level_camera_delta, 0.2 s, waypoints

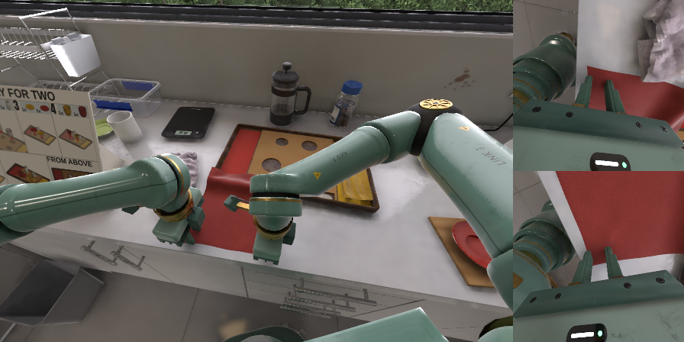R 29 443 159, 0 100 0, 22 0 98, 24. L -156 442 192, 0 100 0, 22 0 98, 24. Base. Head -12 48. Camera 456, 0 74 67, 100 0 0

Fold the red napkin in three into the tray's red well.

R500501500500501500490 L500501500500500500490 B500500500 E501500
